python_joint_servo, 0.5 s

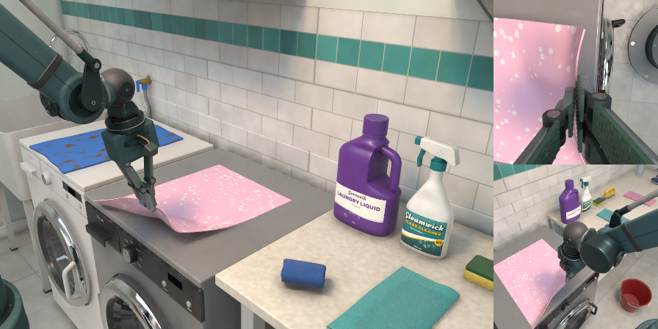R joints -6 -5 138 -2 80 -83, 489 43 964, 17 -1 -98, -98 0 -17, 1. Torso joints 132. Camera -26 -863 1512, 63 66 -41, 73 -69 0
arm.servo_j([-0.113, -0.094, 2.410, -0.030, 1.399, -1.456])
arm.gripper.move(0.001)
torso.move(0.132)

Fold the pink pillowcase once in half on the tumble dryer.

arm.servo_j([-0.135, -0.164, 2.191, -0.042, 1.291, -1.435])
arm.gripper.move(0.000)
